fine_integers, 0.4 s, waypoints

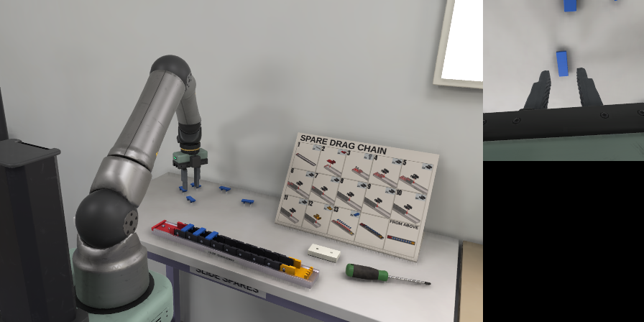R 604 203 62, 0 0 -100, 89 -45 0, 34. Base. Camera -469 -567 603, 83 45 -32, 48 -88 2
60383,20311,6214,-26774,-16426,34,3419,0,0,0

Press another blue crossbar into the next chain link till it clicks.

60383,20311,6014,-26862,-16286,9,3419,-1,-46,0
